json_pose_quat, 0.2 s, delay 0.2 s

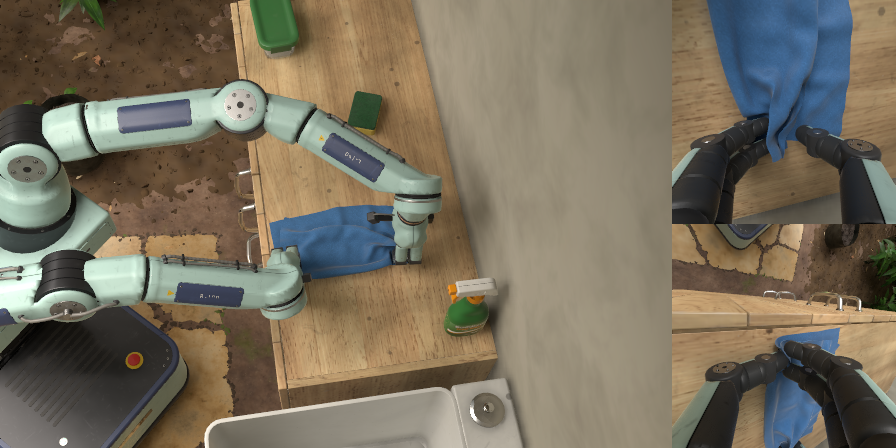R 521 403 848, -28 41 -87, -64 59 49, 0, tips 0 -6 173, 15 9 176, -15 8 176. L 668 606 849, -9 10 -99, -64 76 13, 29, tips 0 27 177, 15 -25 178, -15 -26 178. Camera 1002 -119 2509, -25 36 -90, 81 59 1
{"right": {"position": [0.521, 0.403, 0.848], "rotation": [0.048, 0.375, -0.891, -0.253], "gripper": 0.000, "thumb": [0.000, -0.006, 0.173], "index": [0.015, 0.009, 0.176], "middle": [-0.015, 0.008, 0.176]}, "left": {"position": [0.668, 0.606, 0.849], "rotation": [0.025, 0.340, -0.938, -0.061], "gripper": 0.029, "thumb": [0.000, 0.027, 0.177], "index": [0.015, -0.025, 0.178], "middle": [-0.015, -0.026, 0.178]}}

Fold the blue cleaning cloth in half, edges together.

{"right": {"thumb": [0.000, 0.014, 0.162], "index": [0.015, -0.010, 0.167], "middle": [-0.015, -0.009, 0.168]}, "left": {"position": [0.663, 0.611, 0.849], "rotation": [0.023, 0.352, -0.934, -0.057], "gripper": 0.035, "thumb": [0.000, 0.029, 0.177], "index": [0.015, -0.028, 0.178], "middle": [-0.015, -0.028, 0.178]}}
